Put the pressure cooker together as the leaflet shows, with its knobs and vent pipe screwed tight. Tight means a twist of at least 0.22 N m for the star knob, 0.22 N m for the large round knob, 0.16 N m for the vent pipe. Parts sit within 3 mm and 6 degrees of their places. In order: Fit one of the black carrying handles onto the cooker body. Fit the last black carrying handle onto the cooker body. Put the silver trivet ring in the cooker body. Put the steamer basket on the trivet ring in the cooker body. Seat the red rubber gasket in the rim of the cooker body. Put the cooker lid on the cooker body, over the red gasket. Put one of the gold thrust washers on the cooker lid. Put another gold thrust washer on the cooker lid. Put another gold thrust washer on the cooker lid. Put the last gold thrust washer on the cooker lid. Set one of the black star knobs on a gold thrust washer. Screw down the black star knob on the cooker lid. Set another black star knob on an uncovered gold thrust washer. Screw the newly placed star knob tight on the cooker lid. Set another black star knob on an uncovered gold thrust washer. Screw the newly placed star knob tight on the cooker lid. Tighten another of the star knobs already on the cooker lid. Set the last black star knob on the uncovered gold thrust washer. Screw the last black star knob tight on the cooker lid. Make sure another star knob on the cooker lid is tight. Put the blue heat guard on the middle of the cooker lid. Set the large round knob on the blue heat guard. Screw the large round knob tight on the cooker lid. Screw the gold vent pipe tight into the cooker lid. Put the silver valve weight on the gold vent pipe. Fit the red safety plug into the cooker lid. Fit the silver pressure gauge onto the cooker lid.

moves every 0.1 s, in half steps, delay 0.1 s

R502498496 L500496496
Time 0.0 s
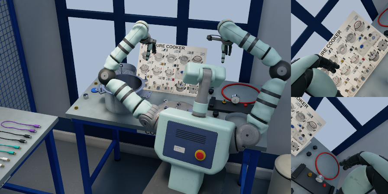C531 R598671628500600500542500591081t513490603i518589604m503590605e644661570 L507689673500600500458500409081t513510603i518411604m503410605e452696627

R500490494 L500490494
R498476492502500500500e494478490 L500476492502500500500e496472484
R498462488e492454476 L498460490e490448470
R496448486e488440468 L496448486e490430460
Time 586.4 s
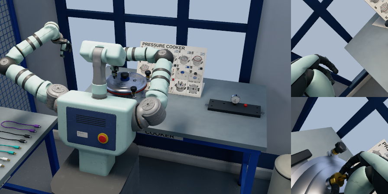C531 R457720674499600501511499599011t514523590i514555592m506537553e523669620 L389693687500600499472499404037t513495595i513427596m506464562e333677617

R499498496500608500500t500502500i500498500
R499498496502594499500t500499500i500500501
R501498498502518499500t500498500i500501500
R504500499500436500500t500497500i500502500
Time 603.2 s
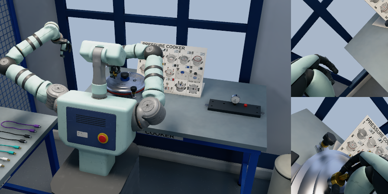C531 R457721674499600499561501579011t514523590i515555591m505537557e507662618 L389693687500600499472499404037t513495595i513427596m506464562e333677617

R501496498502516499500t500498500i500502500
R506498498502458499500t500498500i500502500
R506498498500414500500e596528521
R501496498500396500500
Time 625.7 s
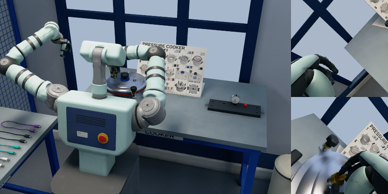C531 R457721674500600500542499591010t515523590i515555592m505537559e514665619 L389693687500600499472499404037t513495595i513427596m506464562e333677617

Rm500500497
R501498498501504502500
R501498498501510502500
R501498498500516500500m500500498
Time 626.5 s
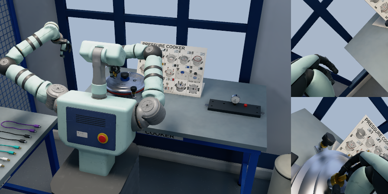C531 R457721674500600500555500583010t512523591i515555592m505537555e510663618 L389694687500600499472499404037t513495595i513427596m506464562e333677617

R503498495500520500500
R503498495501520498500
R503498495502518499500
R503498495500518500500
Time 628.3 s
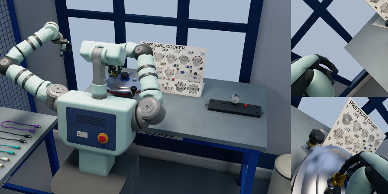C531 R457721674500600501579500562014t509521591i515558592m505538552e499661616 L389693687500600499472499404037t513495595i513427596m506464562e333677617

Rt503497500i499504499m500500505
Rt503498500m500499504
Rt503500500m500498505
Rt502500500m500499505
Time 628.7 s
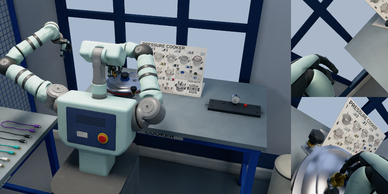C531 R457721674500600501579500562020t512517591i514562591m505537557e499661616 L389693687500600499472499404037t513495595i513427596m506464562e333677617

Rm500499506
Rm500501505
Rm500501504
Rm500501500
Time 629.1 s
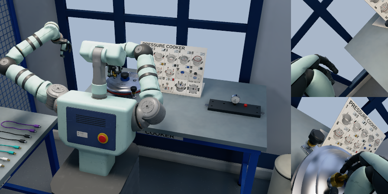C531 R457721674500600501579500562019t513517591i514562591m505536564e499661616 L389693687500600499472499404037t513495595i513427596m506464562e333677617

R501490498m500500498 L503504497t500496496i500504495
R503474497 L508516498t500495495
R510460493 L516538497i500504496
R524454489500496500500 L527562498t500499499i499500500
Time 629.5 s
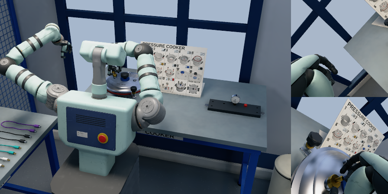C531 R457717674500600501579500562019t513517591i514562591m505536563e499660616 L390697688500600499472499404031t513491591i513431592m506464562e333677617

R546458480498492501500 L531580499t500497500i500503500m500500499
R577470471498490501500e586478487 L535586500t500498500i500502500m499500500
R594476466500488500500e607484481 L535588500
R600478464500486500500 L535590500502500499500
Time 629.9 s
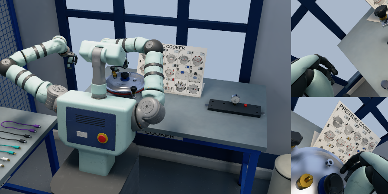C531 R470710669500600501574500567019t513517591i514562591m505536563e511654612 L397715688500600499472499404027t513489591i513433591m505464562e333679619

R598476465498486499500 L533590499
R597472467498486499500 L531590499
R597470467499484498500 L529588500
R599470468498484499500 L529586500
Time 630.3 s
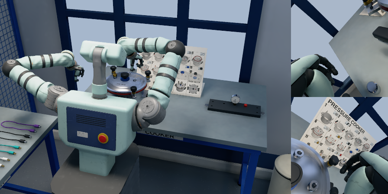C531 R491705662500600501566500575019t513517591i514562591m505536563e535651604 L404736689500600499472499404027t513488591i513433591m505464562e335684624

R600470470498486499500 L527570498
R600474470498486501500 L518548499
R601478468498486501500e582538440 L510524499
R601482468499486498500 L503506497
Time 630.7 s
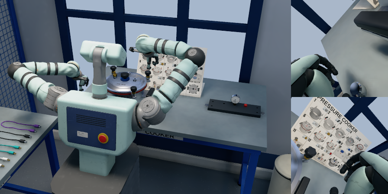C531 R513699656499600500557500582019t513517591i514562591m505536563e556655590 L408751689500600499472499404027t513488591i513433591m505464562e337690631

R601488468499486498500
R601492468499486498500
R599494466500484500500
R598494465498484501500
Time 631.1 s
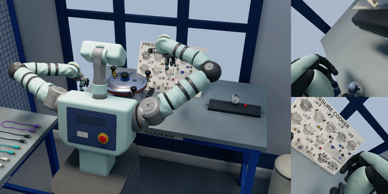C531 R535697649500600500547500588019t513517591i514562591m505536563e571664574 L409751689500600500472500404027t513488591i513433591m505464562e338691631

R597490461498486499500
R594488457499486498500
R591486454500486500500
R586484451500486500500
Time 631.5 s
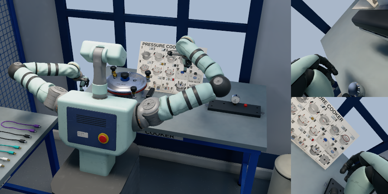C531 R556695641500600500536500593019t513517591i514562591m505536563e578672556 L409751689500600500472500404027t513488591i513433591m505464562e338691631

R571484458499488498500
R548488471499492498500
R525492484
R508496493
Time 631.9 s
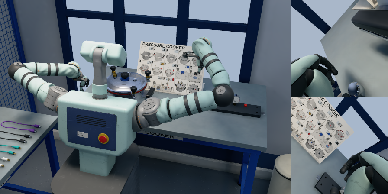C531 R570693633500600500529500596019t513517591i514562591m505536563e579675543 L409751689500600500472500404027t513488591i513433591m505464562e338691631

hold
hold
hold
R499496498500498500500
L499506498
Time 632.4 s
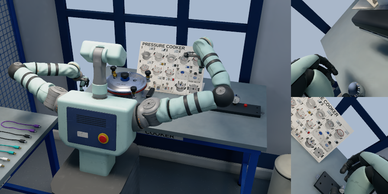C531 R571693633500600500529500596019t513517591i514562591m505536563e579675543 L409751689500600500472500404027t513488591i513433591m505464562e338691631

L499522498
L499536498502502499500
L498544499e505514511
L498540499
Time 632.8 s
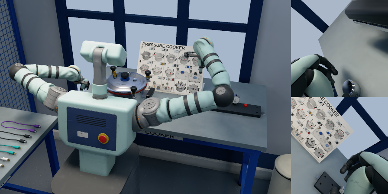C531 R571693633500600500528500596019t513517591i514562591m505536563e579675543 L409757689500600500471500404027t513488591i513433591m505464562e338693632

L499528498
L499516498t501495500i501505500
L499506498
L499500498i501505500
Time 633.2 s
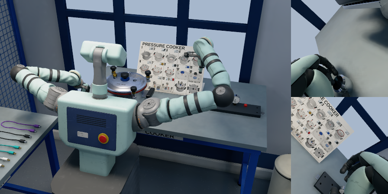C531 R571693633500600500528500596019t513517591i514562591m505536563e579676543 L409763689500600500471500404024t513486591i514436591m505464562e339695634

Li500505500
Lt500499500i500505500
Lt500499499i500505500
Lt500497500i500501500
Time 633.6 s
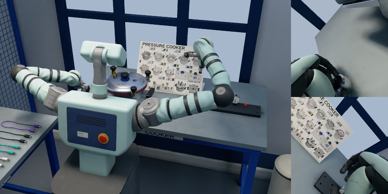C531 R571693633500600500528500596019t513517591i514562591m505536563e579676543 L409764689500600501471500404018t514483591i514442592m505464562e339696634

Lt500496500i500499500
Lt500499499i500503499
Lt500496498i501507497m501500498
Lt501493498i502511496m501500497
Lt501492498
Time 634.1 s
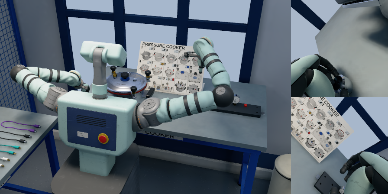C531 R571693633500600500528500596019t513517591i514562591m505536563e579676543 L409764689500600501471500404015t514481590i514444591m505464561e339696634

Lt501491498i502510497m500500497
Lt501491497
L499498498m500500497
Li501510496
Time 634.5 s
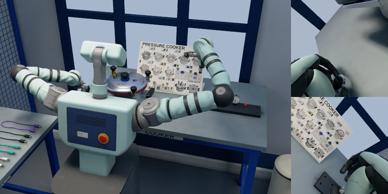C531 R571693633500600500528500596019t513517591i514562591m505536563e579676543 L409763689500600501471501404014t514481591i515444592m505463558e339695634

hold
L499496498m500500498
L499484498
L499468498
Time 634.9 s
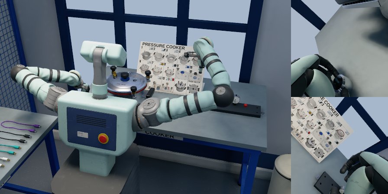C531 R571693633500600500528500596019t513517591i514562591m505536563e579676543 L409763689500600500471500404014t514480591i514443592m506463555e339695634

L503452497m500499498
L512440492
L528426488
L544418485
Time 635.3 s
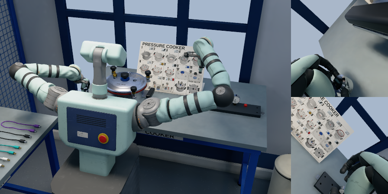C531 R571693633500600500528500596019t513517591i514562591m505536563e579676543 L410754688500600501471501404015t515480591i514443592m506463553e338692633

L554414484
L556414483
L555414482498498501500
L556414479
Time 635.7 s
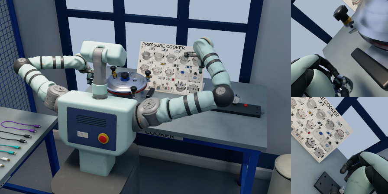C531 R571693633500600500528500596019t513517591i514562591m505536563e579676543 L422734685500600500471500404015t515480591i514444592m506462553e343687637

L559416480
L561418480
L565422479
L570430477e567458528
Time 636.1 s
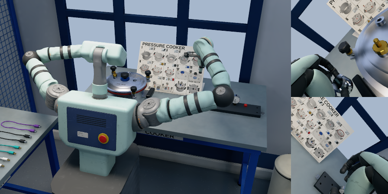C531 R571693633500600500528500596019t513517591i514562591m505536563e579676543 L436716681500600500472500404015t515480591i514444592m506462553e354681644

L577450473
L579470472
L563486479
L538498487
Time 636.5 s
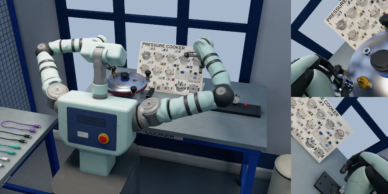C531 R571693633500600500528500596019t513517591i514562591m505536563e579676543 L453707676499600500472499404015t515480591i514443592m506462553e370672650

R495496497 L514500492
L501498496
hold
hold
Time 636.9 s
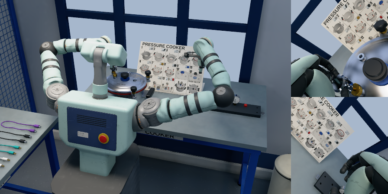C531 R571693633500600500528500596019t513517591i514562591m505536563e579676543 L456708674500600500472500404015t515480591i514443592m506462553e375671651

hold
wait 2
L496498499
hold
hold
